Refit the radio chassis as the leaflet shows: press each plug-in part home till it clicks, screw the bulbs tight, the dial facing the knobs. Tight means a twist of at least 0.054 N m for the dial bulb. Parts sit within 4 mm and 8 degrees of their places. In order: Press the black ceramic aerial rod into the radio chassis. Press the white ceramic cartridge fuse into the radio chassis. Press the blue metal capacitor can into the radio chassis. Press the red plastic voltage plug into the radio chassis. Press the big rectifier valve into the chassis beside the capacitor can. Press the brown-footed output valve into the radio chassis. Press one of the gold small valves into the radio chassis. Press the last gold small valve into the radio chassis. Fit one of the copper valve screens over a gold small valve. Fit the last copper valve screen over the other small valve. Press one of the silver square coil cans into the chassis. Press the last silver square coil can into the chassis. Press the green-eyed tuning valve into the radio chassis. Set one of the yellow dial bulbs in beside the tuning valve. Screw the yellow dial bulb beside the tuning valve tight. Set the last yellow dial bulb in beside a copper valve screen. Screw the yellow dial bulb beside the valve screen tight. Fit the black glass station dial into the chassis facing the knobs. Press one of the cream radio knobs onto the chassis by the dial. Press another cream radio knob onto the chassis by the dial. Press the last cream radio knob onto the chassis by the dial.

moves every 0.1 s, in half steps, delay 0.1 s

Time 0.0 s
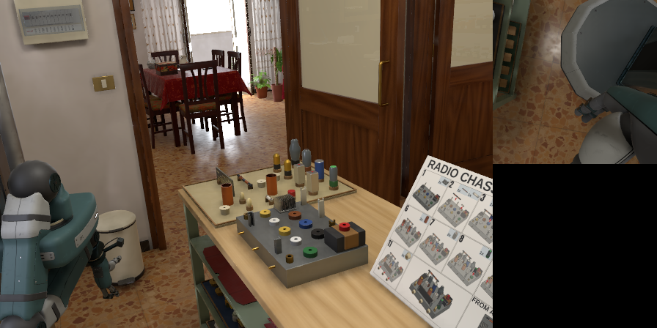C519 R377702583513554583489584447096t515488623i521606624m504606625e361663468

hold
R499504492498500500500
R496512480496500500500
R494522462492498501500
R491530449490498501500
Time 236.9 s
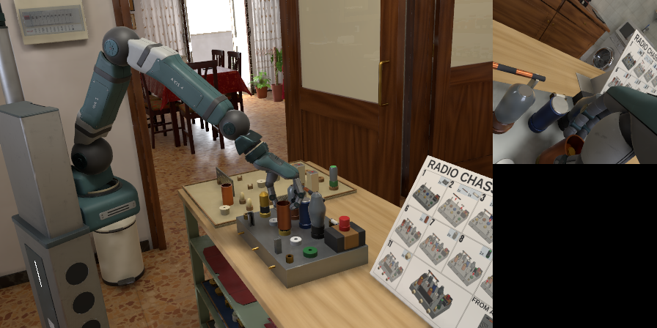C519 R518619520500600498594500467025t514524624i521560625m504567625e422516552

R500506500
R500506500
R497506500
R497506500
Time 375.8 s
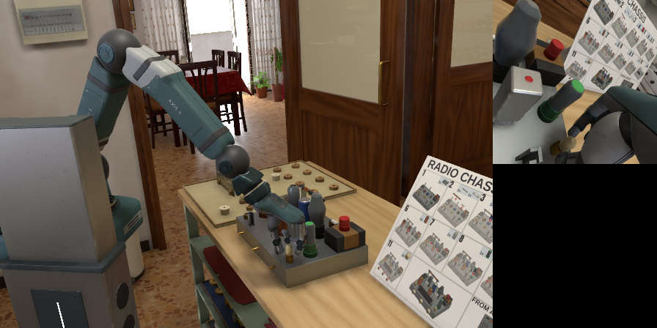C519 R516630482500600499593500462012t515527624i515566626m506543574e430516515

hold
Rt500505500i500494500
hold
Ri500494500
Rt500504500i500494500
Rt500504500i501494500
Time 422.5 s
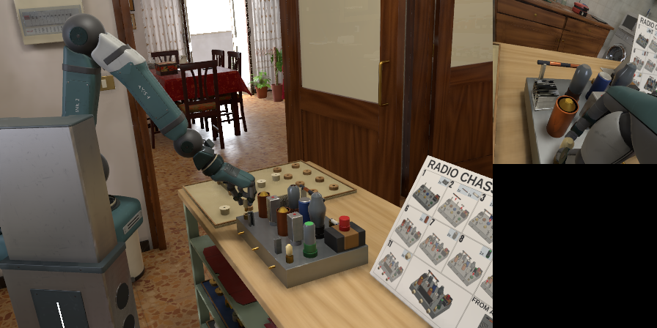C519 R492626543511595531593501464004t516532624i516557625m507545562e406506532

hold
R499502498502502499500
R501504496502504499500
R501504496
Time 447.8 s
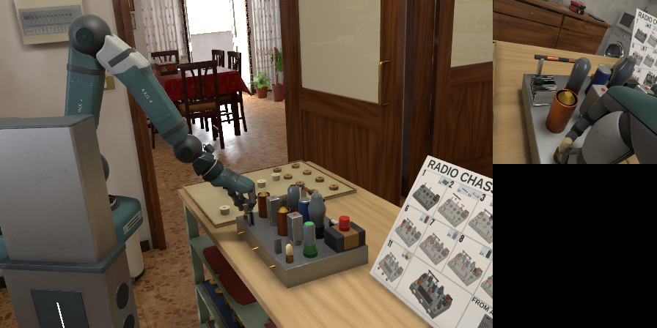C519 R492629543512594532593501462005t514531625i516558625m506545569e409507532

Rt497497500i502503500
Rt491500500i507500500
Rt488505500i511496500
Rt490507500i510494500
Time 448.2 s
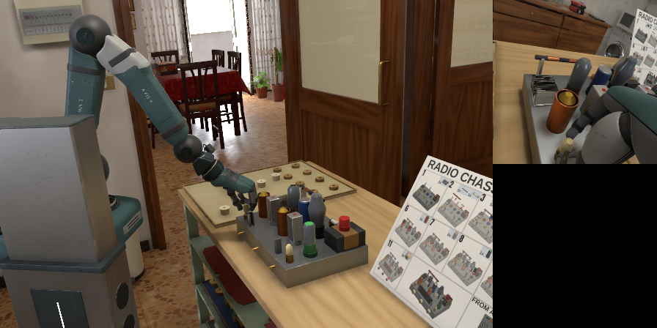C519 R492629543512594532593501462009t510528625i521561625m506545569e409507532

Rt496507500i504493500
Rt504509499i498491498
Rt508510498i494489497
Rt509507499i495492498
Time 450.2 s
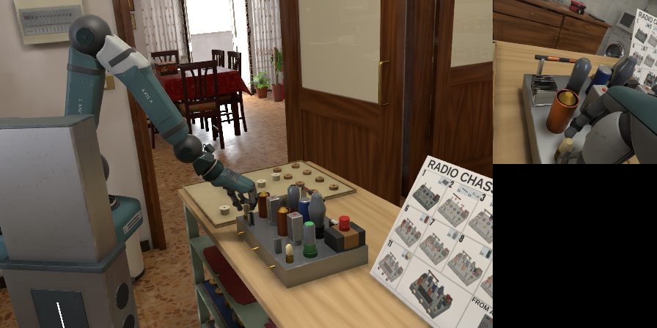C519 R492629543512594532593501462008t507529625i524560626m506545569e409507532

Rt501508500i500492499
Rt507510499i495490498
Rt509510498i495490496
Rt509506499i496493498
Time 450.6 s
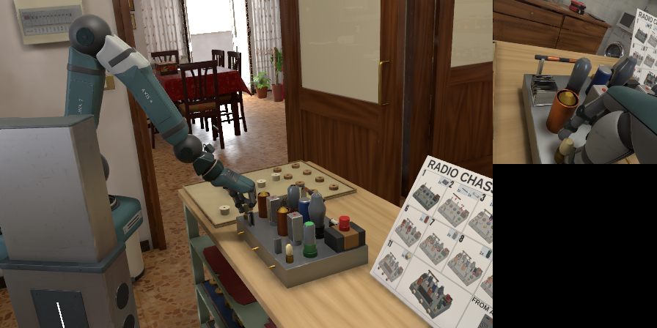C519 R492629543512594532593501462000t505537625i526553626m506545569e409507532

hold
R500500500t509506499i496494497
Rt509507498i495493496
Rt510507497
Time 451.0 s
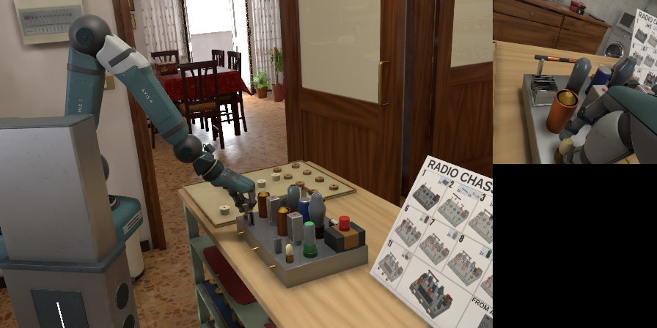C519 R492629543512594532593501462000t507535625i523554626m506545569e409507532

Rt510508497i496492497
Rt510510497i497492497
hold
Rt508511497
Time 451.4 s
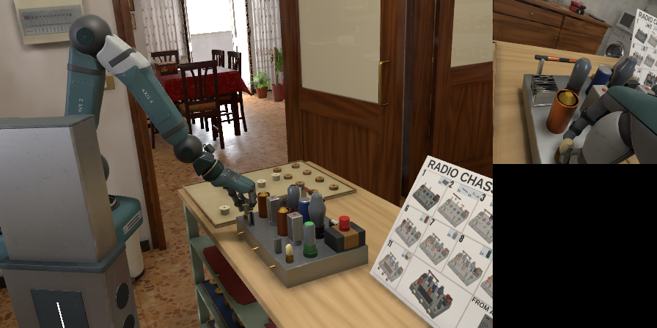C519 R492629543512594532593501462003t512532625i517556626m506545569e410507532

Rt504499500i499502500
Rt503496500i499505500
Ri499505500
Rt496498500i503503500
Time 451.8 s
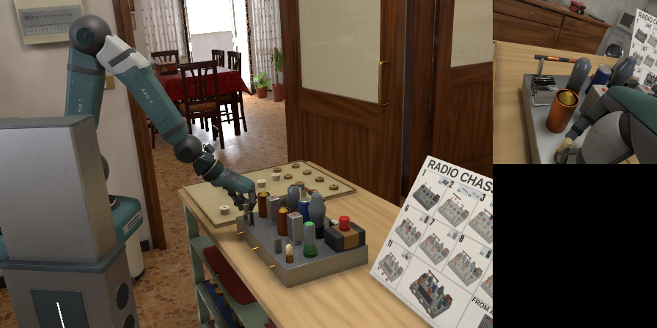C519 R492629543512594532593501462007t515530625i516560626m506545569e409507532

Rt490501500i508499500
Rt487505500i511496500
Rt491507499i509494499
Rt498507499i503493499
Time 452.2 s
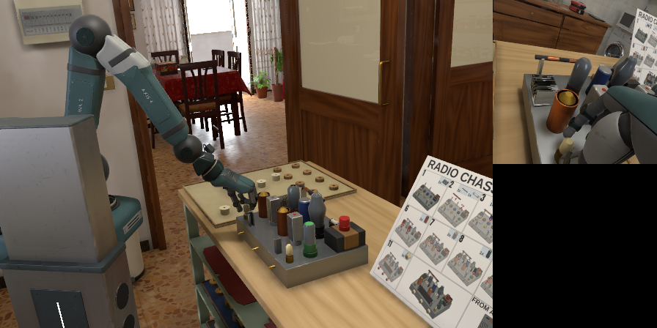C519 R492629543512594532593501462006t504531625i526559626m506545569e410507532

Rt505509499i497491498
Rt508510499i494489498
Rt509506500i495493498
Rt509505499
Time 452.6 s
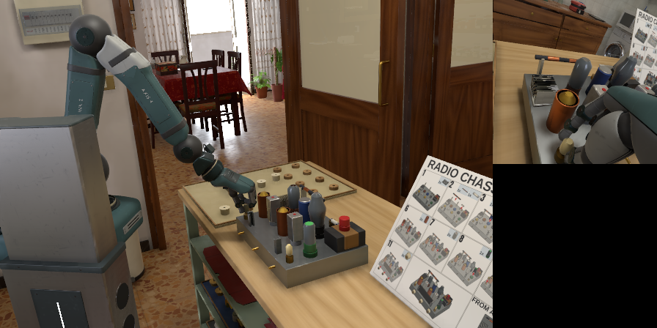C519 R492629543512594532593501462000t505537624i525553626m506545569e409507532

hold
Rt510507498i497493497
Ri496493497
Rt510508497i496493496
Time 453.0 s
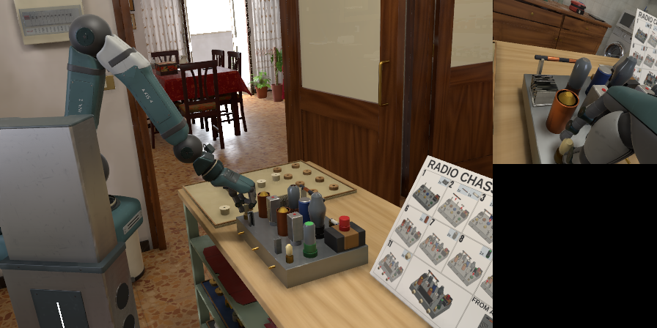C519 R492629543512594532593501462000t507535625i523554626m506545569e409507532

Rt510509497i496492496
Rt510510497
hold
Rt505500499i499502500
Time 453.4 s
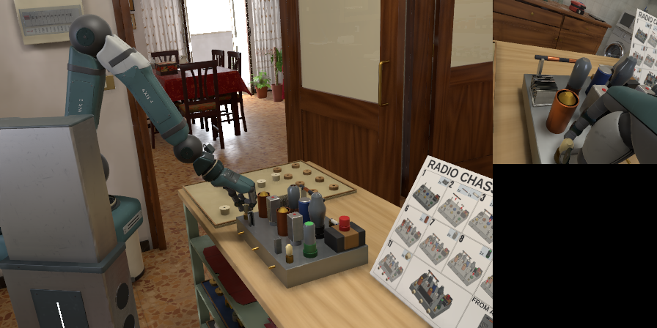C519 R492629543512594532593501462003t512532625i517556625m506545569e410507532

Rt504497499i499504500
Rt503496500i499505500
Rt498497500i501503500
Rt492499500i506501500
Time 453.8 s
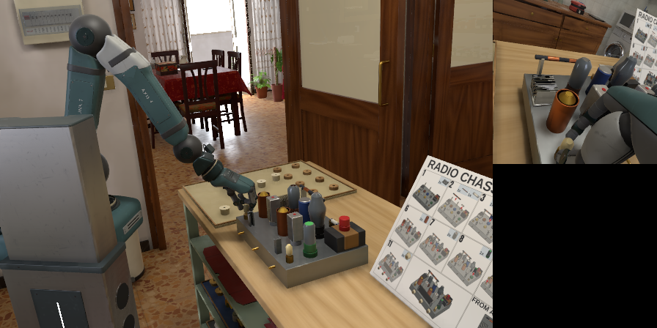C519 R492629543512594532593501462008t516529624i516561625m506545569e409507532

Rt488503500i510497500
Rt489506500i511494500
Rt495507500i506494500
Rt502509500i499492499
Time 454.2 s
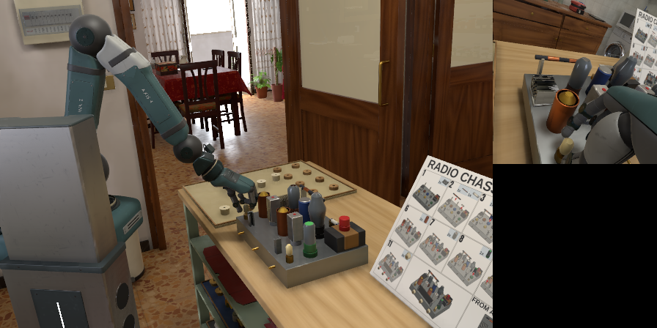C519 R492629543512594532593501462004t503532624i528557626m506545569e410507532

Rt507510499i494490497
Rt508510499i494490497
Rt509506499i496493498
Ri497494498
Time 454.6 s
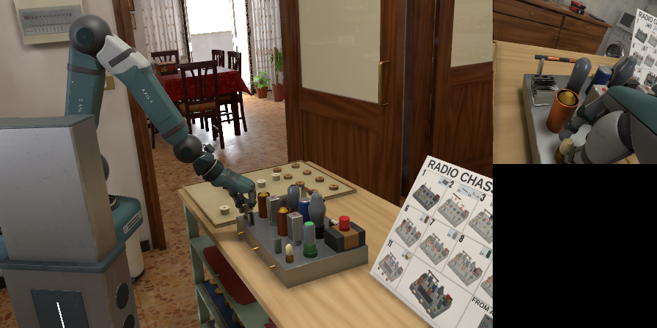C519 R492629543512594532593501462000t505537625i525553626m506545569e409507532

Rt510506498i497493497
Ri496493496
Rt510507497i495493496
Rt511508497
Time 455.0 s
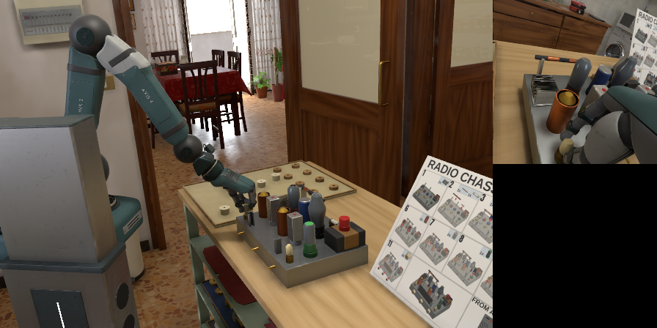C519 R492629543512594532593501462000t507535624i522555625m506545569e410507532

Ri496492497
Rt511509498
Ri500491497
Rt507496501i500503500
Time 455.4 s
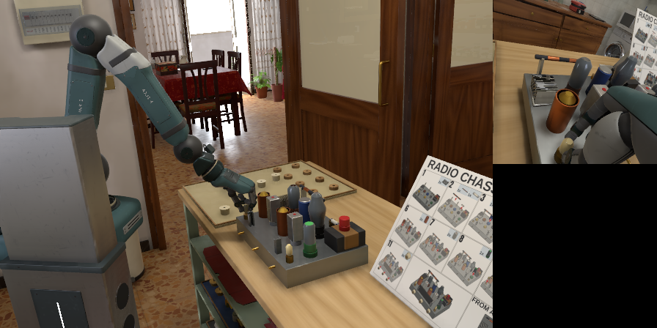C519 R492629543512594532593501462001t509534624i516557626m506545569e410507532

Rt507493501i499505500
Rt505494500i500505500
Rt496498500i504502500
Rt490502500i509499500
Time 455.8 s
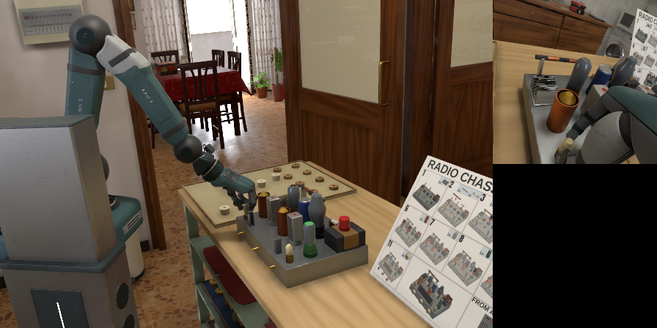C519 R492629543512594532593501462010t515528624i516561625m506545569e410507532

Rt488506500i511495500
Rt492507500i508494500
Rt499508500i502493499
Rt506509499i496490498
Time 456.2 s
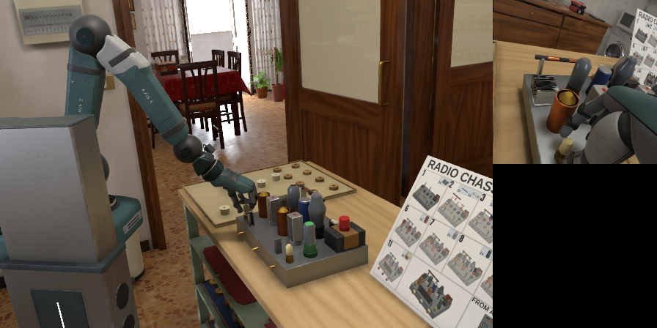C519 R492629543512594532593501462002t503534625i528556626m506545569e410507532

Rt509510499i494489497
Rt509506499i495493498
hold
R500502500t510506499
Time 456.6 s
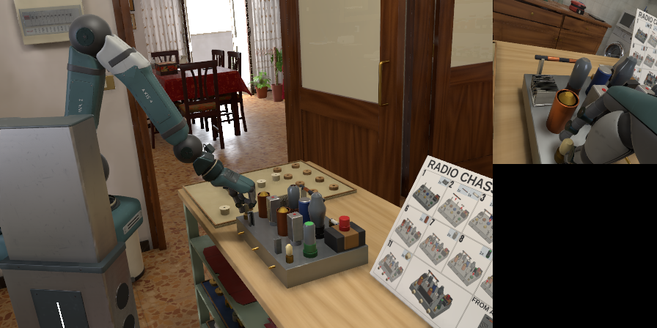C519 R492629543512594532593501462000t505537624i523554626m506545569e409507532

Rt510506498i497493496
Rt511506498i496493496
Ri496493496
Rt512507498i496492497
Rt512508498
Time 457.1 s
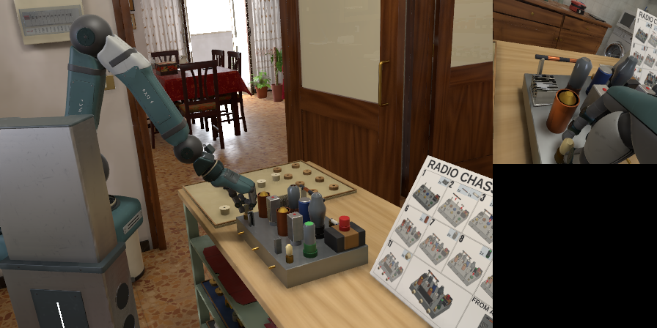C519 R492630543512594532593501462000t506536624i519556625m506545569e410507532

hold
Rt509496501i499502500
Rt509493501i499505500
Rt507493501i499505500
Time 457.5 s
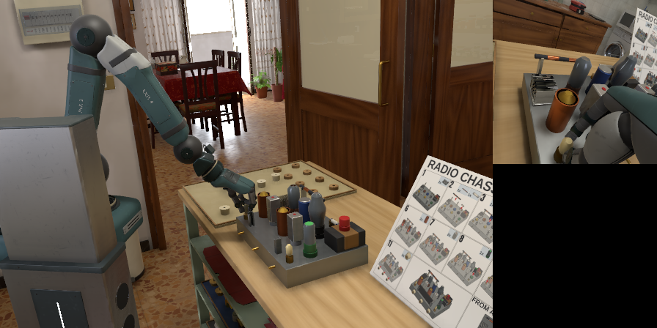C519 R492630543512594532593501462004t511532624i516558626m506545569e410507532

R500498500t499497500i503503500
Rt492500500i508500500
Rt488504500i511496500
Rt489506500i509494500
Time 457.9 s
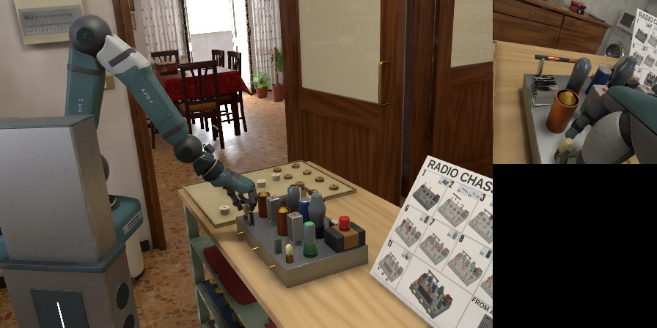C519 R492629543512594532593501462009t510529625i521561626m506545569e409507532

Rt496508499i504493499
Rt504509499i498492498
Rt508510499i494490497
Rt509506500
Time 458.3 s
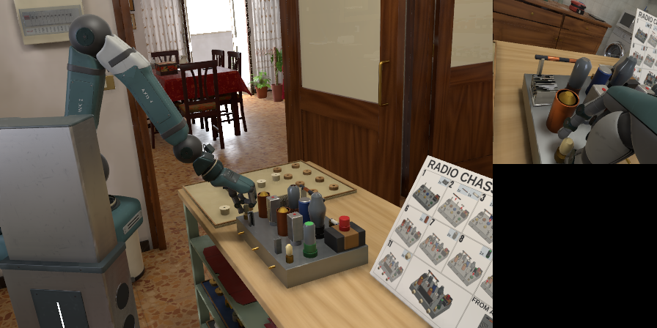C519 R492629543512594532593501462000t505537624i527553625m506545569e409507532

Ri496493498
Rt509506499i497493497
Rt509506498i496493497
Rt510506498
Rt511506498i496492497
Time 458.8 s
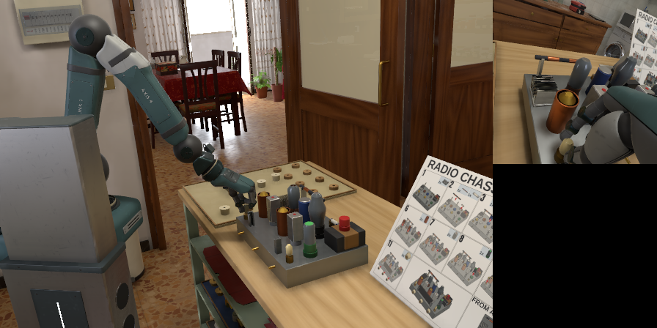C519 R492629543512594532593501462000t506536624i522555626m506545569e409507532

Ri496492496
Rt512508497
Rt512508498
Rt509497501i498501500
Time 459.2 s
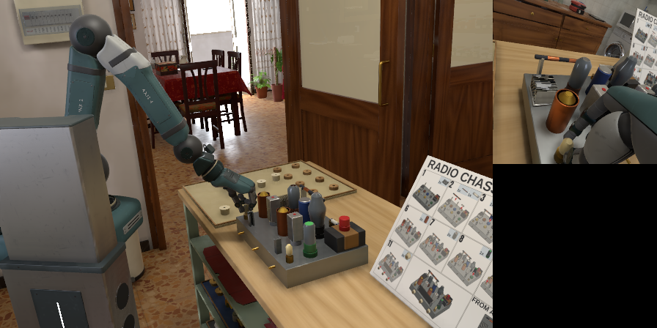C519 R492630543512594532593501462000t507536623i517556625m506545569e410507532

Rt508494501i498504500
R501498502t508493501i499505500
Rt501496500i501503500
Rt494499500i506501500
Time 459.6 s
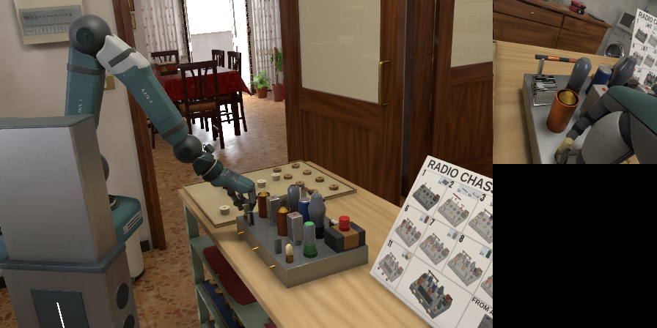C519 R492629543512594532593501462008t516529624i516561625m506545569e410507532

R500498500t489503500i510498500
Rt488506500i511495500
Rt493507500i506494500
Rt501508500i500492499
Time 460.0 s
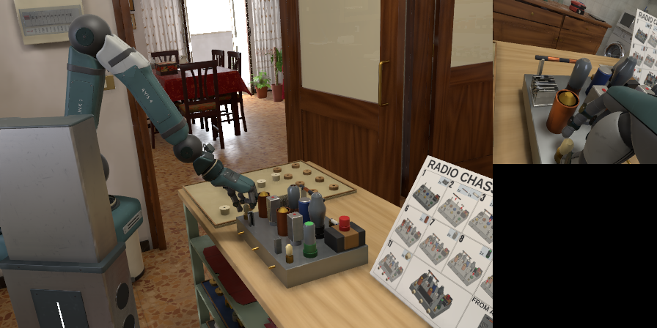C519 R492629543512594532593501462004t504532625i527558626m506545569e409507532

Rt507510499i495490497
Rt509510498i495489496
Rt509506499i496493498
hold
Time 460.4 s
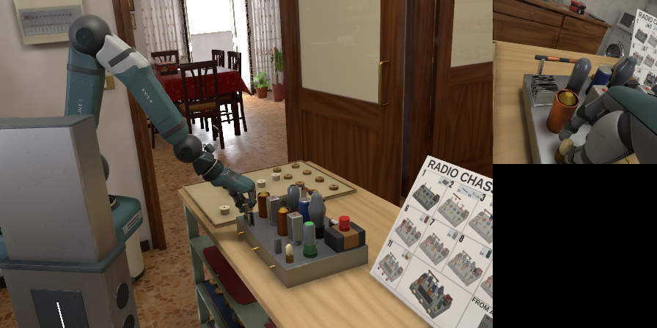C519 R492629543512594532593501462000t505537624i525553626m506545569e409507532

Rt509506499i495494497
Rt510506498
Rt511507498i496493497
Rt512507498i497492497
Rt512508498i496492497
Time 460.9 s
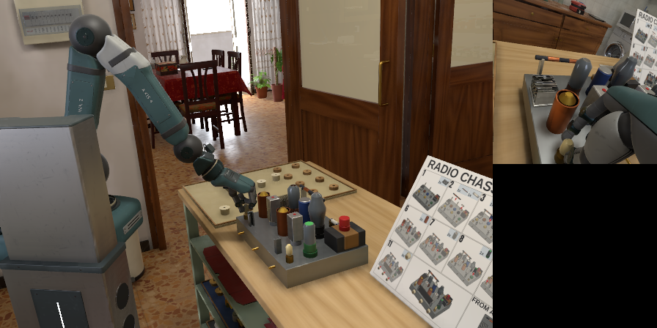C519 R492629543512594532593501462000t506536624i521555626m506545569e409507532

hold
Rt512508498
Rt509496501i499503500
Rt509493501i499506500
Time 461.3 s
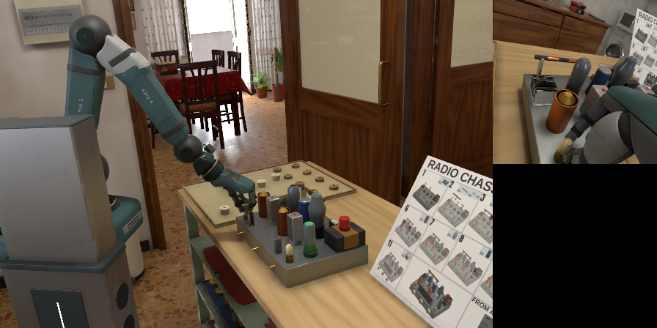C519 R492629543512594532593501462001t508535624i516556626m506545569e409507532

Rt507494500
Rt498497500i504503500
Rt491501500i509499500
Rt487505500i511495500
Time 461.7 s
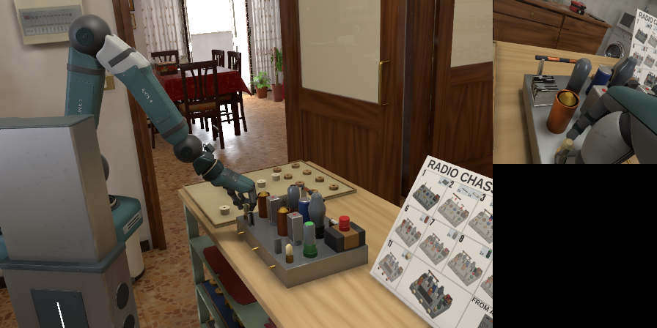C519 R492629543512594532593501462010t513528625i518562626m506545569e409507532

Rt491507500i509494500
Rt497507499i502493499
Rt505509499i497491498
Rt508510499i494489497
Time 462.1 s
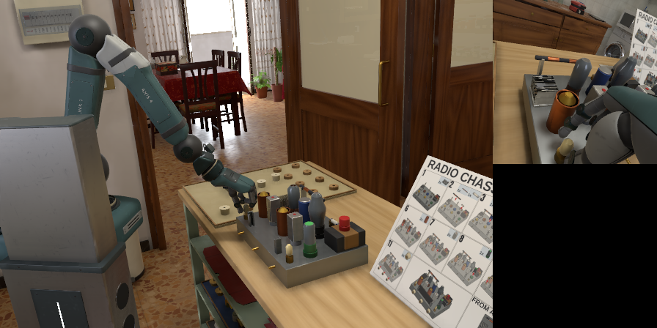C519 R492629543512594532593501462000t503535624i527554625m506545569e409507532

Rt509506500i495493498
hold
Rt509506499
R499500498t510506498i497493497
Rt511506498i496493497
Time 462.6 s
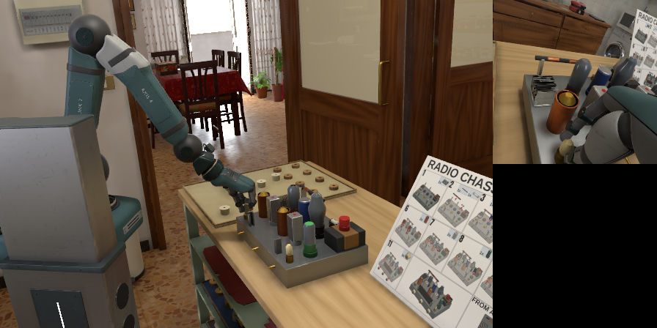C519 R492629543512594532593501462000t505536624i523554626m506545569e409507532

Rt511507497i496493496
Rt511507498i496492496
Rt512508498
hold
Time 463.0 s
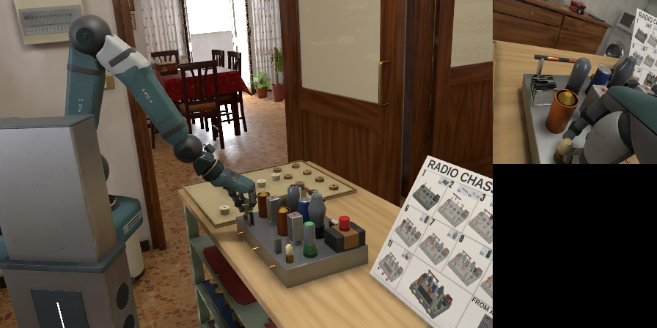C519 R492629542512594532593501462000t507536623i518556626m506545569e409507532

Rt508497501i499502500
Rt508494501i499505500
Rt507493501i499505500
Rt501496500i502503500
